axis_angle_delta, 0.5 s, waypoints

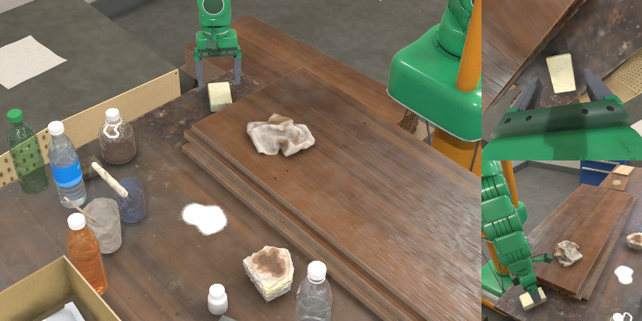R 378 566 70, -13 9 -99, 57 82 0, 81. Camera -768 1446 1138, 56 -47 -68, -65 -76 -2

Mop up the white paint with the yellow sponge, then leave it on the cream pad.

position: 0.2 -0.3 -3.4; rotation: 0.58 0.81 0.01 10.6
